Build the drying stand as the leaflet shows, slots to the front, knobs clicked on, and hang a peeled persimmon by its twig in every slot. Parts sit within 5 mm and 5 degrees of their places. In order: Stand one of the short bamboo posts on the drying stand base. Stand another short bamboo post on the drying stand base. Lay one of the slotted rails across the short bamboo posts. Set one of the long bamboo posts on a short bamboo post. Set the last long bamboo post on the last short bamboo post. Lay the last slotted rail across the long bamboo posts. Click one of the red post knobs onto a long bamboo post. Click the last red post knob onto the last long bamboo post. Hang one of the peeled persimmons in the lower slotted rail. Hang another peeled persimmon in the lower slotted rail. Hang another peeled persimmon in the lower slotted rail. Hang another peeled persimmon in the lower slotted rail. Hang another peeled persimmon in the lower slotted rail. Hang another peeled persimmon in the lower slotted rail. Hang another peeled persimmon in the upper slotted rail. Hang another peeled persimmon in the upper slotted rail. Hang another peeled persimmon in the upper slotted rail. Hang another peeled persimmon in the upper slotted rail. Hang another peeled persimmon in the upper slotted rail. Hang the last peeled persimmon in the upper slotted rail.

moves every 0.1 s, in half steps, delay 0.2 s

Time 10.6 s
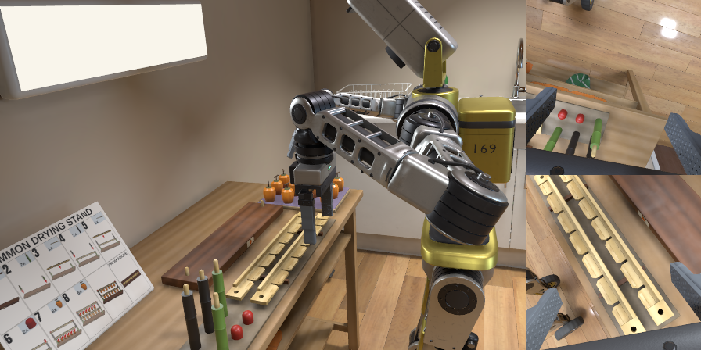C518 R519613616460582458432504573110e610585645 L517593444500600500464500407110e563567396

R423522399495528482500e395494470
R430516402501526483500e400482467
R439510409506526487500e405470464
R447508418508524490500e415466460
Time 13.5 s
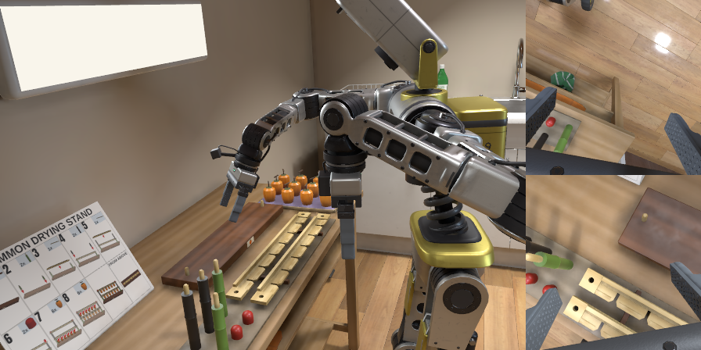C518 R462620530457589485466500594110e517564599 L531593426500600500489500401110e590567391

B511500555
B509500543
B506500530
R499500503 L498500501 B503500515
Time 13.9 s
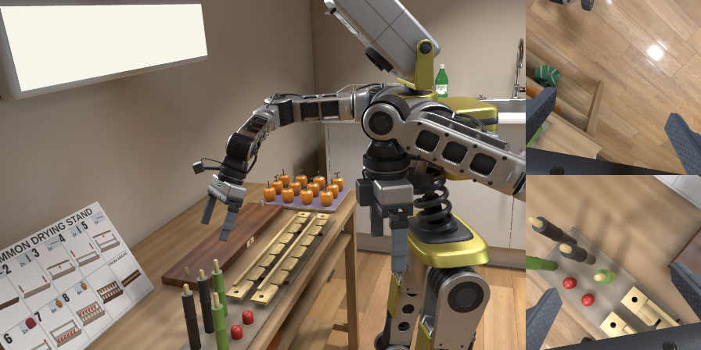C518 R457620507460589478451500587110e503564587 L543593416500600500505500400110e604567392

R499500503 L498500501
hold
hold
hold
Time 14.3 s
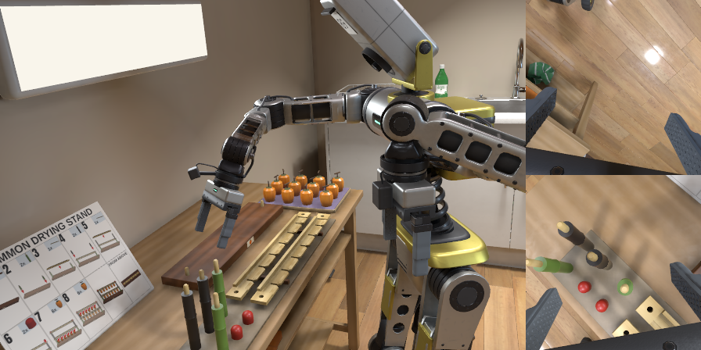C518 R456620500462589476446500584110e498564582 L547593414500600500511500401110e610567393

R500530500500500500460
R499562503500500500460
R498582504500500500460
R498586504500500500482
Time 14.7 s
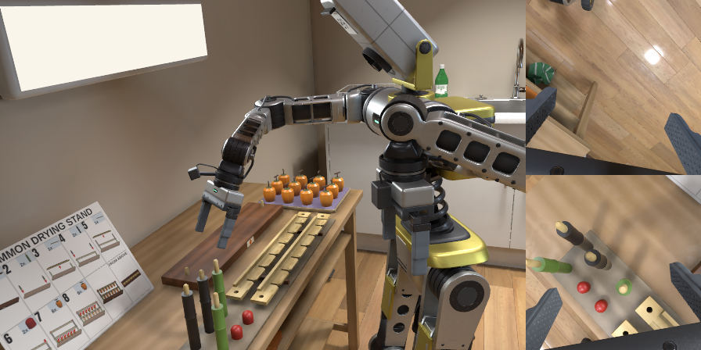C518 R456623500461589476446500584096e498565582 L547593414500600500511500401110e609567393

R499576503
R501562502
R500550500
R500544500
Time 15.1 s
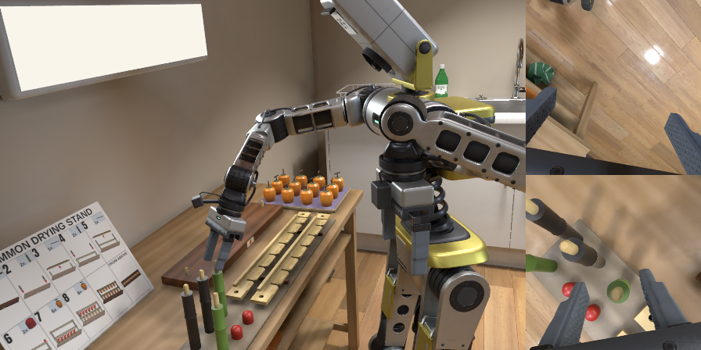C518 R455640501462589476446500584052e498574581 L547593414500600500511500401110e609567393

R498526501
hold
hold
hold
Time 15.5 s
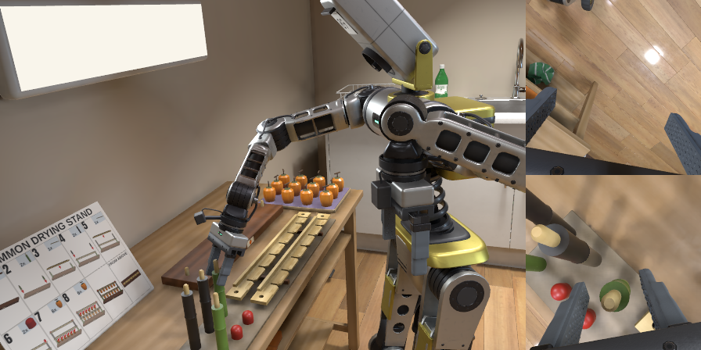C518 R455649501462589476446500584052e499579579 L547593414500600500511500401110e609567393

R500500500500500500460
R500500500500500500460
R500500500500500500460
R501500502500500500490
R501488502500500500490
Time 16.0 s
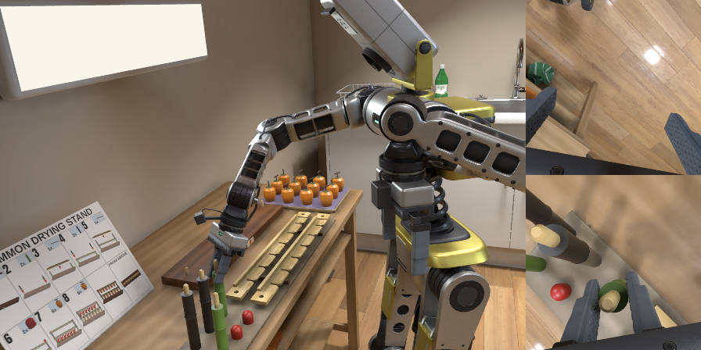C518 R455649501462589476446500584026e499579579 L547593414500600500511500401110e609567393

R500464500500500500490
R492454510500502500500
R481464526500508500500
R467476545500514500500e500478526
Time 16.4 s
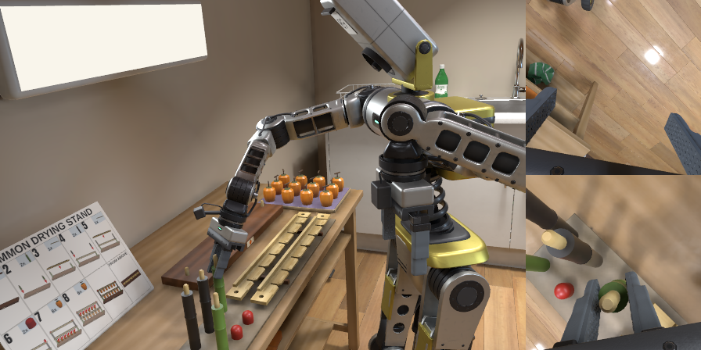C518 R455643502461589476447500585026e499576581 L547593414500600500511500401110e609567393

R456482561500520500500
R448484574500524500500
R444482579500526500500
R444482579500526500500
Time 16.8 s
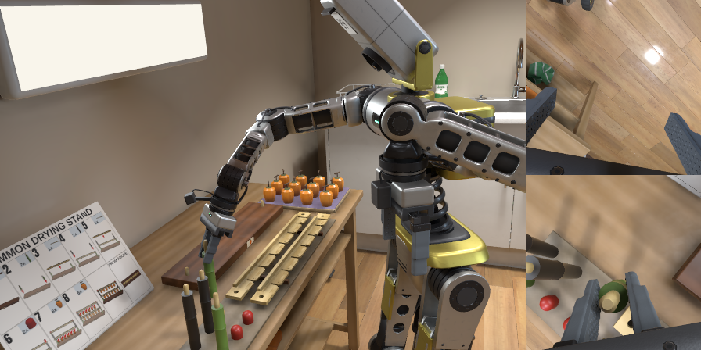C518 R447639512459589481457500590026e499573586 L547593414500600500511500401110e609567393

R445484578500524500500
R450486570500522500500
R460488557501518502500
R476490537501512502500
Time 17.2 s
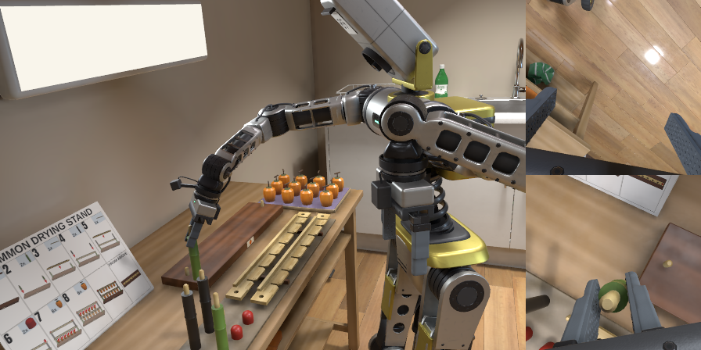C518 R435636529456589488475500597026e500572593 L547593414500600500511500401110e609567393

R489494516
R498498504500502500500
hold
hold
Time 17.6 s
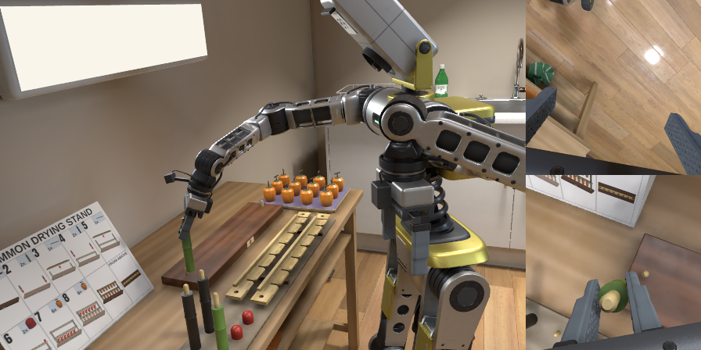C518 R431634536455589492482500598026e501571595 L547593414500600500511500401110e609567393

R488504522
R477508546
R476510551
R481510541
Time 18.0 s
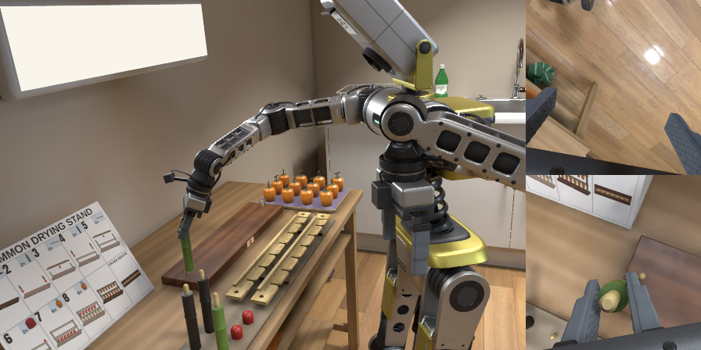C518 R429635539455589492482500598026e501571595 L547593414500600500511500401110e609567393

R490514521
R497518509
R499522503
R500524500
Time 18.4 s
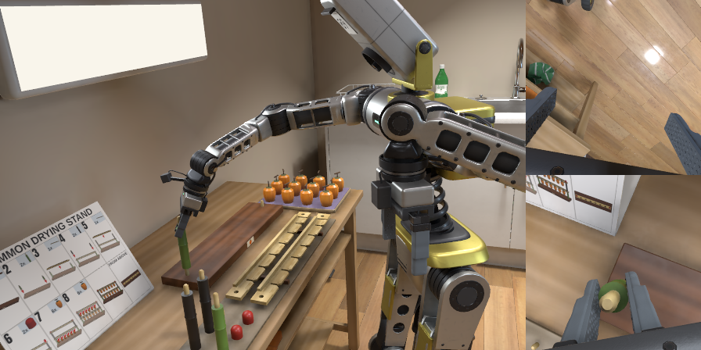C518 R426638546455589492482500598026e502573598 L547593414500600500511500401110e609567393

R500530500
R500530500
R500518500
R502508499
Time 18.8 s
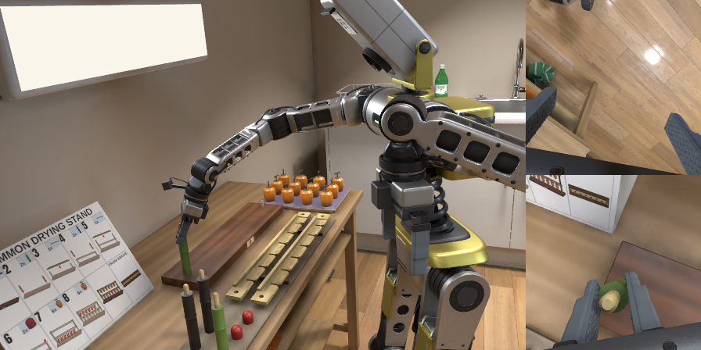C518 R426644546455589492482500598026e502576597 L547593414500600500511500401110e609567393

hold
hold
R502508499501500497527
hold
hold
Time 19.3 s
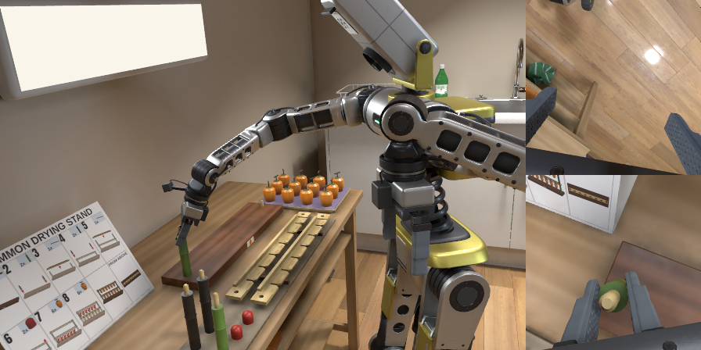C518 R425644546455589492482500598026e502576597 L547593414500600500511500401110e609567393

hold
R508482502e503484512
R518454503e505468526
R521428499498496501500e506460532
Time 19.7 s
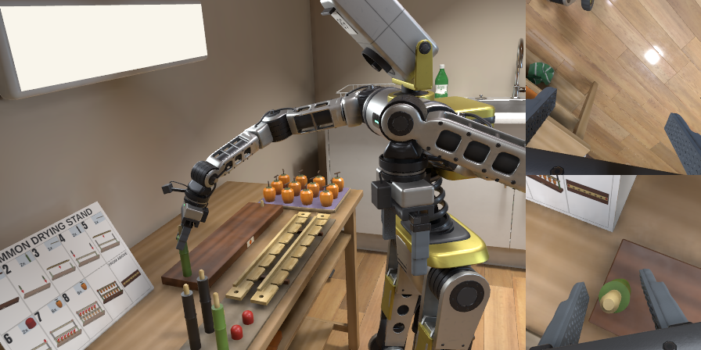C518 R426645546456589492482500598053e502575597 L547593414500600500511500401110e609567393

R518414491499490503500
R515418471499486503500
R519440448498482504500
R526466426498482504500
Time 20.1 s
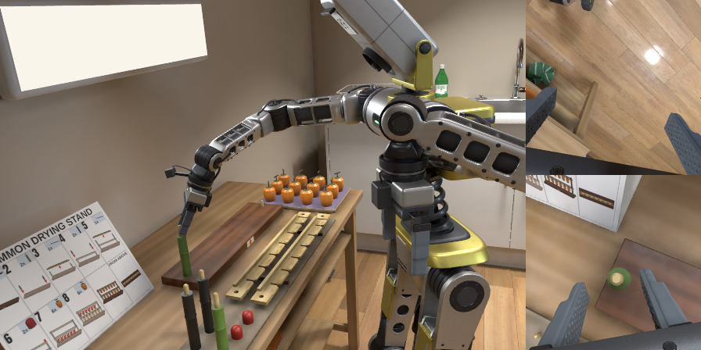C518 R430631546455589490479500598053e503569602 L547593414500600500511500401110e609567393

R531488408498482504500
R535502396498480504500
R536510394498480504500
R537510395498482504500e485502443
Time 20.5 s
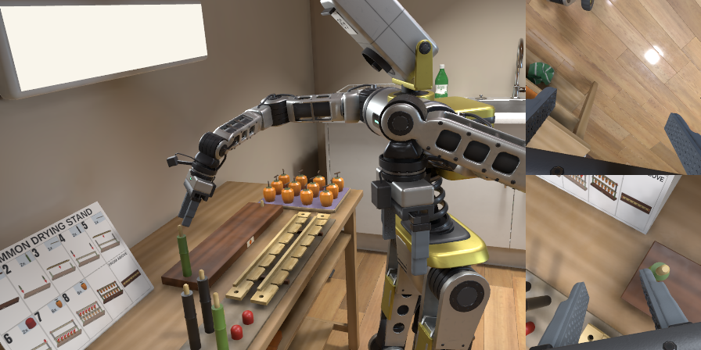C518 R435622531454587483466501594053e502566599 L547593414500600500511500401110e609567393

R535510396498482504500
R535510396498480504500
R537514395498480504500
R538516397498482504500
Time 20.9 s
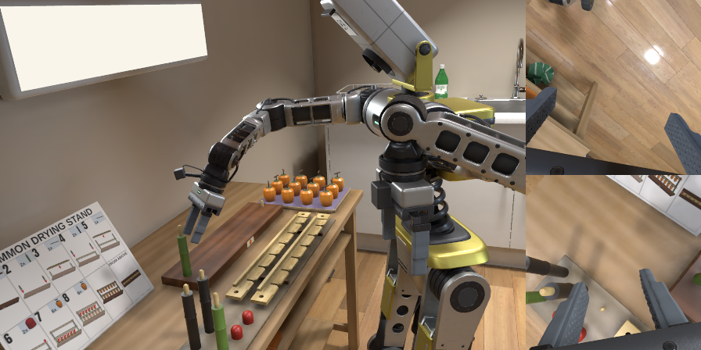C518 R444625505455585474451501587053e498568582 L547593414500600500511500401110e609567393

R538518397498482504500
R537520398498482504500
R535520399498482504500
R533520410498484504500
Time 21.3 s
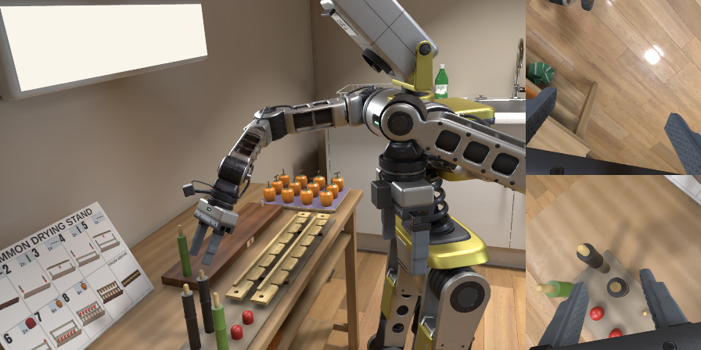C518 R452628482456584467439500579053e498571566 L547593414500600500511500401110e609567393

R527518428498486504500
R519512452
R508504478498496501500
hold
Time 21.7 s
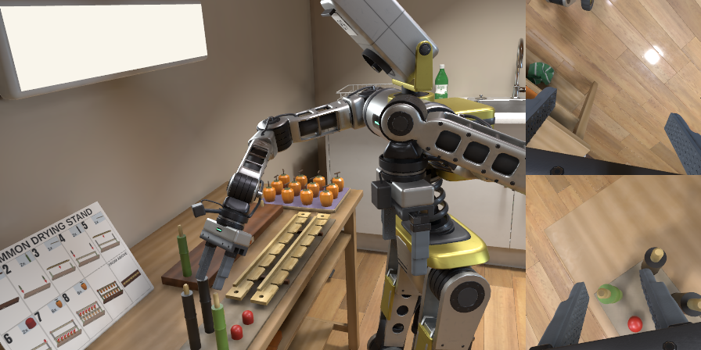C518 R458633464459582461431500572053e501575554 L547593414500600500511500401110e609567393

hold
hold
R500526500
R500552500
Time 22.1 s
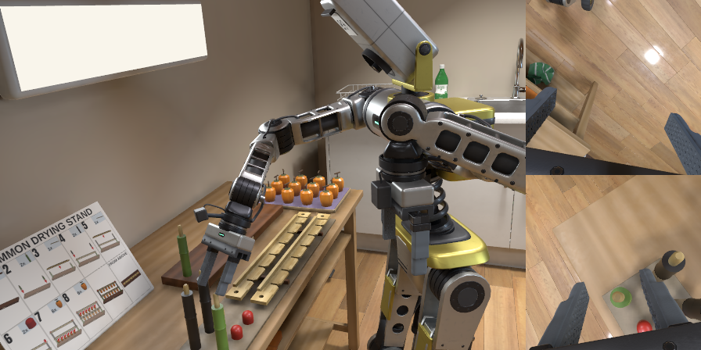C518 R459633463459582460430500571053e501575553 L547593414500600500511500401110e609567393

R500558500e509524487
R500548500
R500544500
R500542500
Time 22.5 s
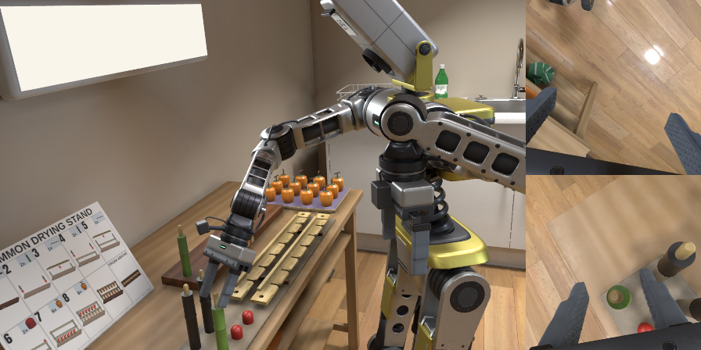C518 R459641463459582460430500571053e502579552 L546593414500600500511500401110e609567393

R498524501
hold
hold
R500498500
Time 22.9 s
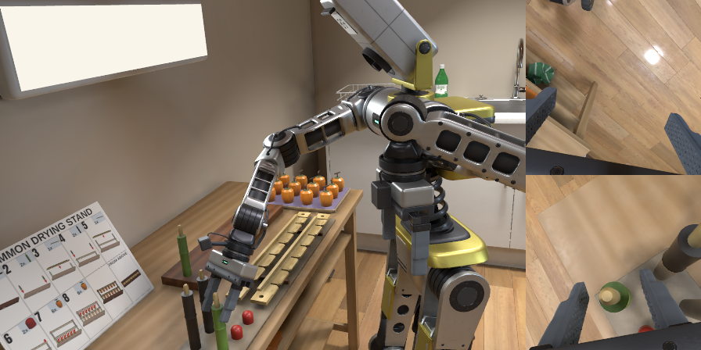C518 R459649463459582460430500571053e504583550 L547593414500600500511500401110e609567393

hold
hold
R500500500500500500460
R500500500500500500460
R500500500500500500460
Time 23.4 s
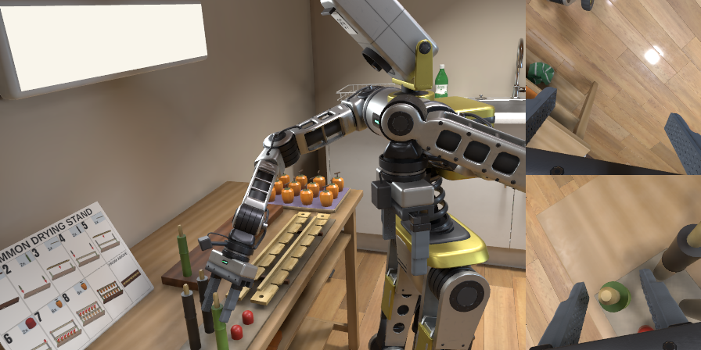C518 R459649463459582460430500571041e504583551 L547593414500600500511500401110e609567393

hold
R500486500
R501460502
R502442518500504500500
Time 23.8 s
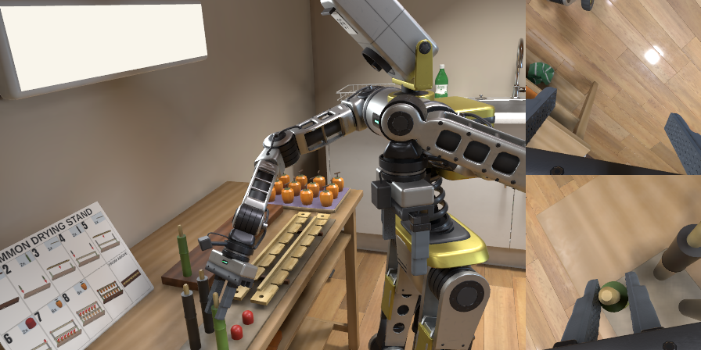C518 R459649463459582460430500571025e504583551 L547593414500600500511500401110e609567393

R504444543500512500500
R502456570500520500500
R505470592500524500500
R508482604502526499500
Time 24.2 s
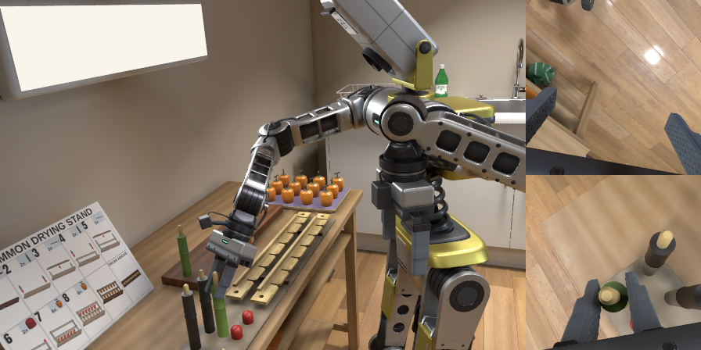C518 R459637472455582463436500577025e499576561 L547593414500600500511500401110e609567393

R508492609501526497500e495484589
R507496610499526498500
R508500612500528500500
R510504612502528499500
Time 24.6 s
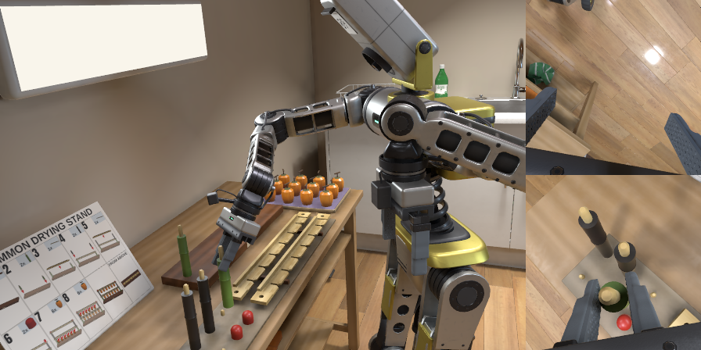C518 R461634495450582472452501588025e498573580 L547593414500600500511500401110e609567393

R510504612502526499500e518496579
R508504612502526499500e522494579
R508502612502526499500e528492580
R509502611500526500500e533492577
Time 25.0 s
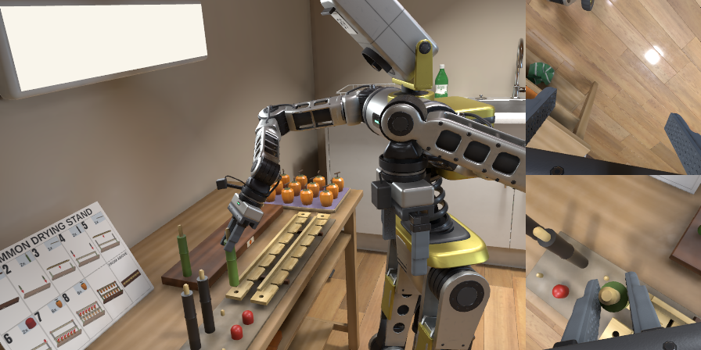C518 R463634516445582481468500595025e501572593 L547593414500600500511500401110e609567393

R509502611500526500500
R509502611502526499500
R509500611502526499500
R511500609500526500500
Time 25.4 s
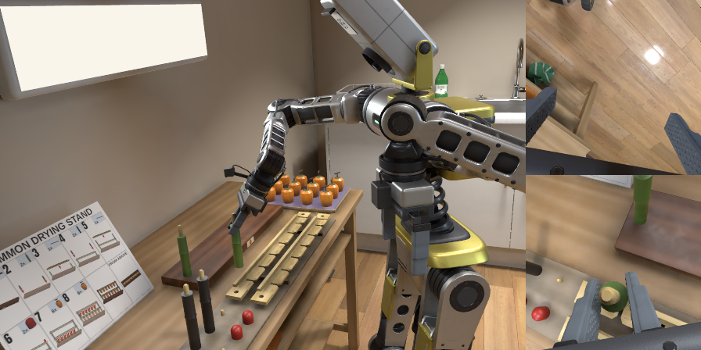C518 R465634540443582492487500599025e508571611 L547593414500600500511500401110e609567393

R511500609500526500500e557492563
R511502609502526499500e558484560
R509500611502526499500
R509500611500526500500
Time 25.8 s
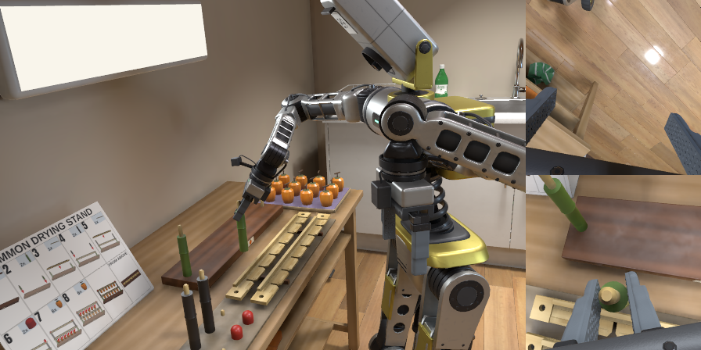C518 R467634567443582505509500600025e523569629 L547593414500600500511500401110e609567393

R511500609500524500500
R511502609500524500500
R511500609500526500500
R511500609502526499500
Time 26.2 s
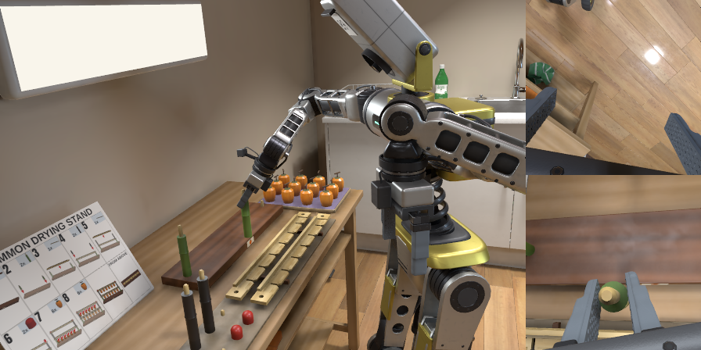C518 R469634588445582514525500597025e534568638 L547593414500600500511500401110e609567393

R512500611502526499500
R511498609501526502500
R513500608501526502500
R513500608500526500500
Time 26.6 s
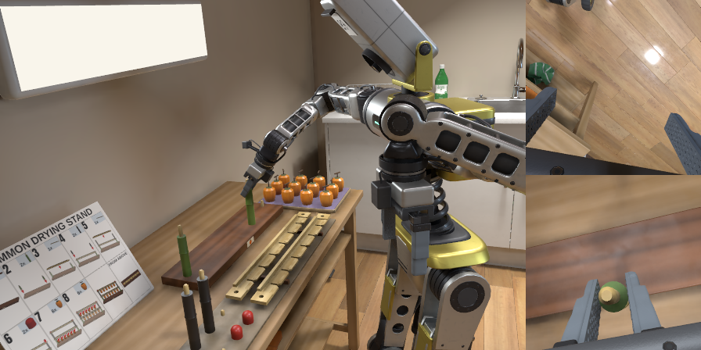C518 R472634615449582526546500589025e552567645 L547593414500600500511500401110e609567393

R513500608500526500500
R513500608500526500500
R513500608502526499500
R511498598500524500500
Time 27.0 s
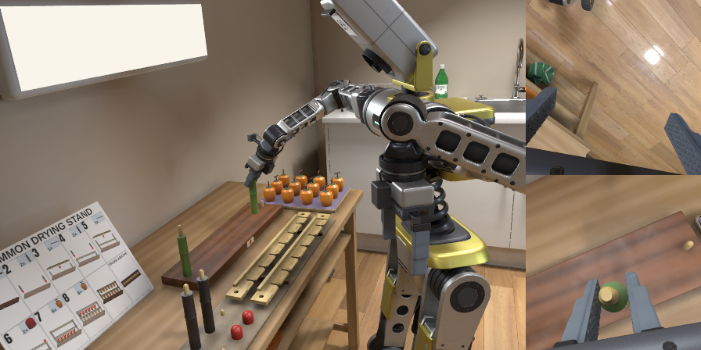C518 R475634635454582534560500580025e560565647 L547593414500600500511500401110e609567393

R509498580500518500500
R507500552500512500500
hold
R500498504
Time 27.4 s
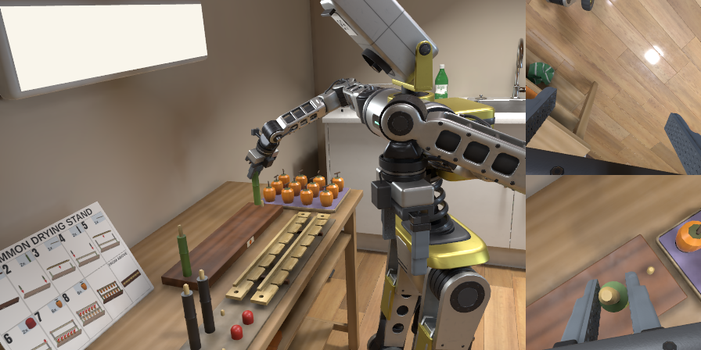C518 R477634655460582541572500570025e565564647 L547593414500600500511500401110e609567393

hold
hold
R504504528
R511506557
R512508563
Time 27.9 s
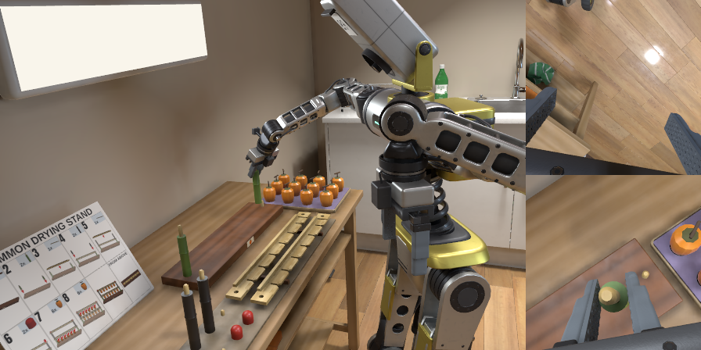C518 R477634657461582541573500569025e566564647 L547593414500600500511500401110e609567393

R510508553
R507512533
R504518514
R502524503
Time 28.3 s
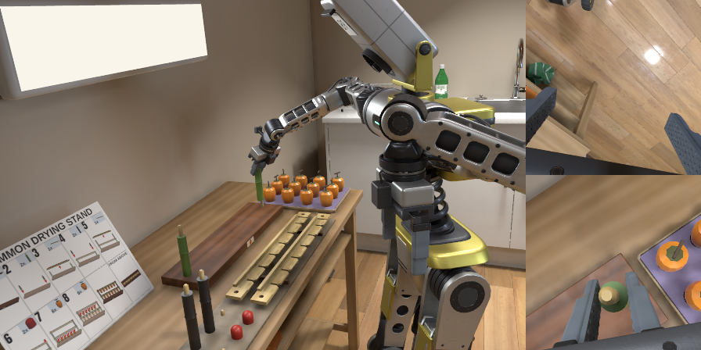C518 R480636670461582541573500569025e568564648 L547593414500600500511500401110e609567393

R500526500
R500530500
R500530500
R500520500
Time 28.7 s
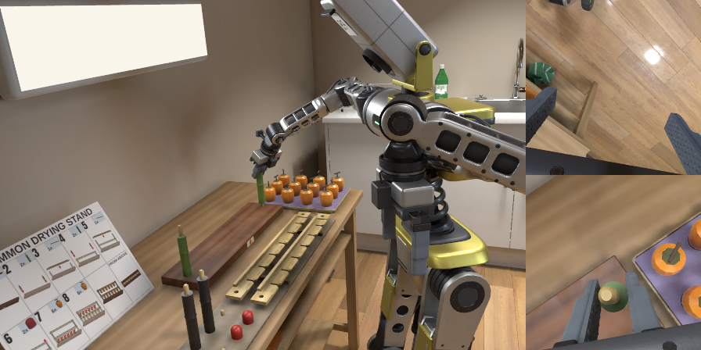C518 R480640670461582541573500569025e566564647 L547593414500600500511500401110e609567393

hold
hold
hold
R500508500499500498537
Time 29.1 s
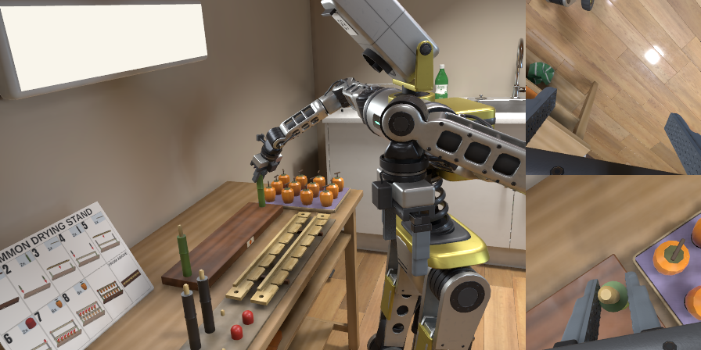C518 R480643670460582542573500569025e565564647 L547593414500600500511500401110e609567393

hold
hold
R500500500
R506484491
R518458479
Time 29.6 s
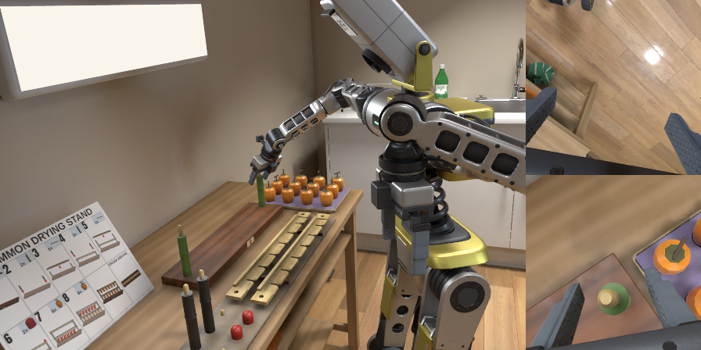C518 R480645671461582542573500569062e564565647 L546593414500600500511500401110e609567393

R528448463502490496500
R532460446503474486500
R532476432503462479500
R533486422503456475500
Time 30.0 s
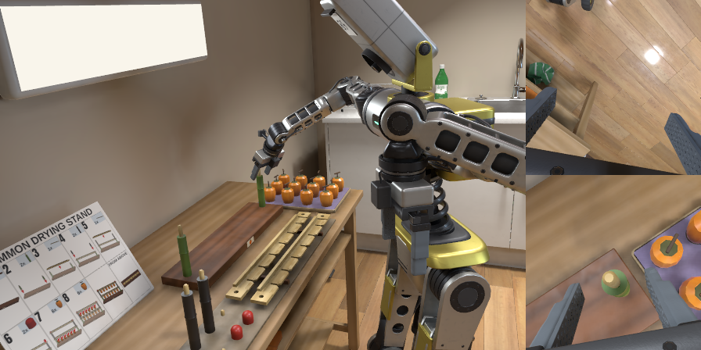C518 R483638666461582541571498571062e570563648 L547593414500600500511500401110e609567393

R530496414504454473500
R525508406504454473500
R517518408503456475500
R511522424503454475500
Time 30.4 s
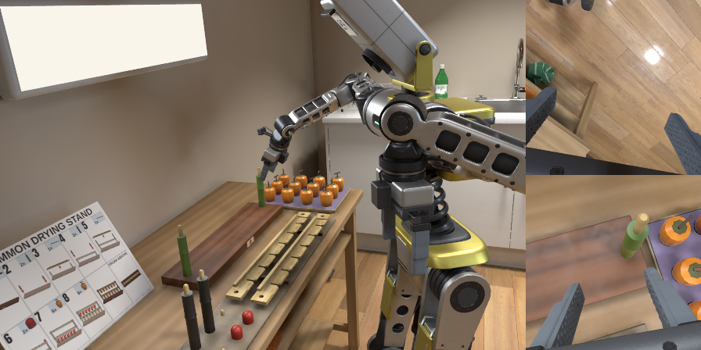C518 R491634647465588531540484590062e575560648 L547593414500600500511500401110e609567393

R505524435504454473500
R504526436504454473500
R502530432503454475500
R502532430504454476500
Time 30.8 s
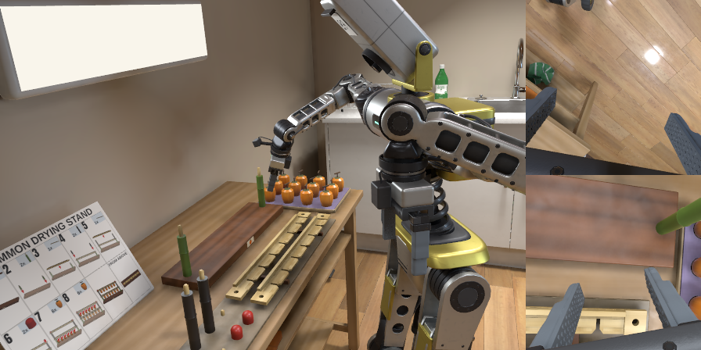C518 R493638632472593524508478597062e569562648 L547593414500600500511500401110e609567393

R500534426505454475500
R499536425504454473500
R499538425503454475500
R499538425503454475500e422526472
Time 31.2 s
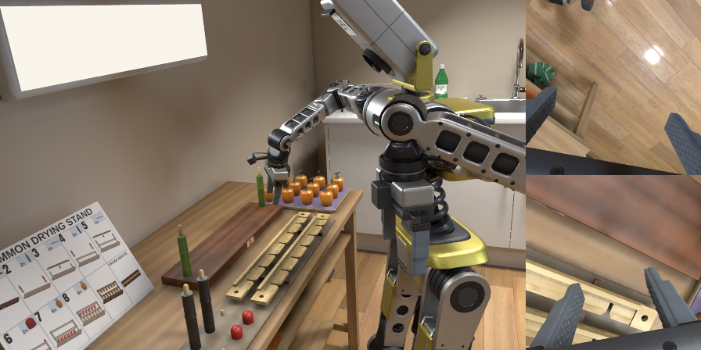C518 R493646615485597519465477591062e553568645 L547593414500600500511500401110e609567393

R499538425504456473500
R497536426505456475500
R502538425505454475500
R500536426504454476500
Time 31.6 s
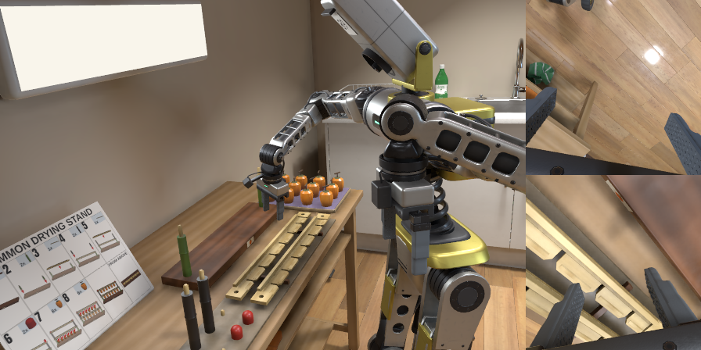C518 R493653600496598518437483576062e540573640 L547593414500600500511500401110e609567393

R498532435502458477500
R499526446503466482500
R501518464502478489500
R500508486501492494500
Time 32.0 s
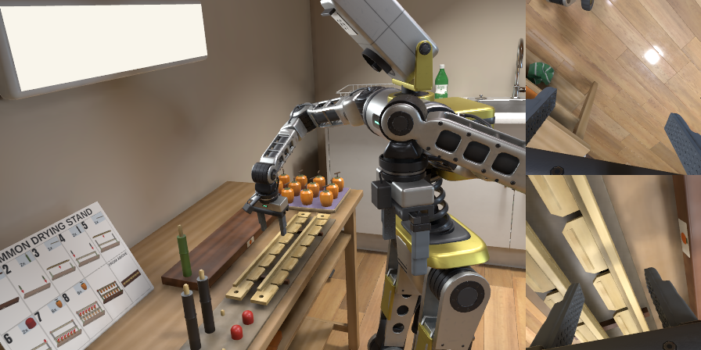C518 R493662583508597522412497547062e523582626 L547593414500600500511500401110e609567393

hold
hold
hold
R500524500
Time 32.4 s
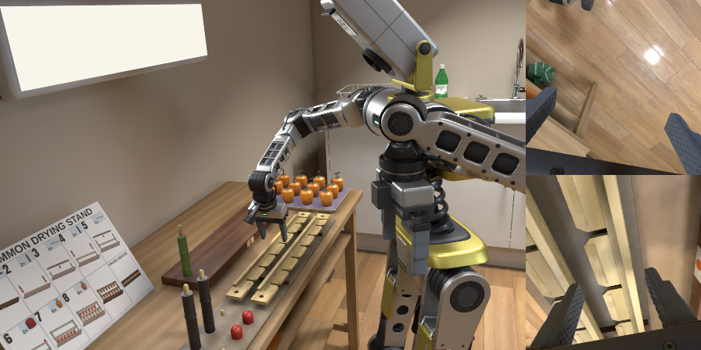C518 R493663580511596524409500541062e521583624 L547593414500600500511500401110e609567393

R500550500
R501556502
R500544500e495514489
R500526500e496506493
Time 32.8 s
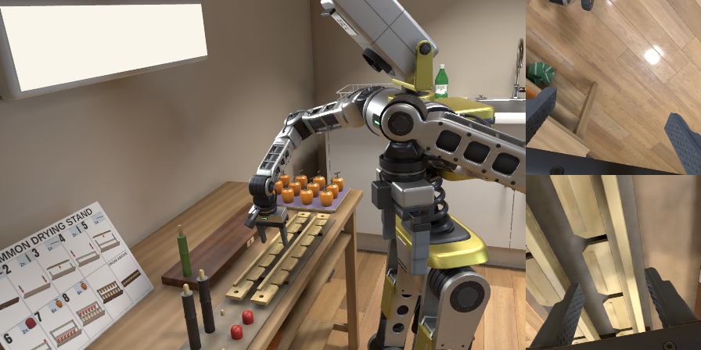C518 R493670580511596524409500541062e521586622 L547593414500600500511500401110e609567393

Re500502500
hold
hold
R500500500500500500460
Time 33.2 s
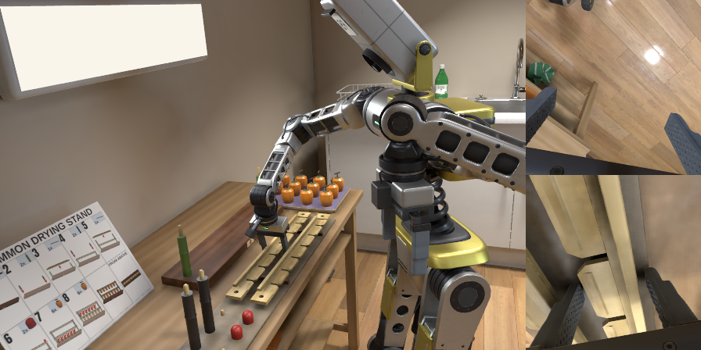C518 R493675580511597524409500541062e520587621 L547593414500600500511500401110e609567393

R500500500500500500460
R500500500500500500460
R500500500500500500490
R500496500500500500490
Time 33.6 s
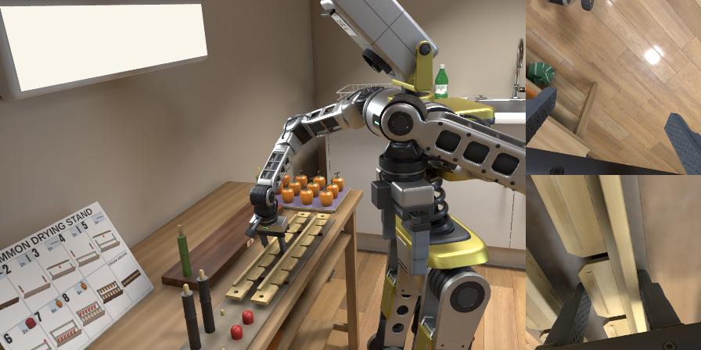C518 R493675581511597524409500541046e520587621 L547593414500600500511500401110e609567393

R498472501500500500490
R492446505
R474434519
R455432534
R443424541
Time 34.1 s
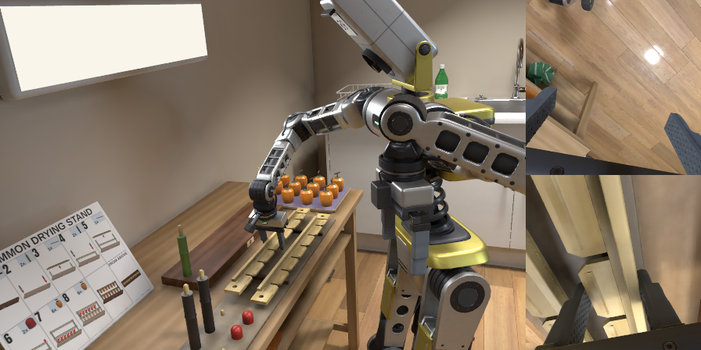C518 R492669581510597524409500541046e521585623 L547593414500600500511500401110e609567393

R442416542
R446410542
R447408539
R447406539e498462504
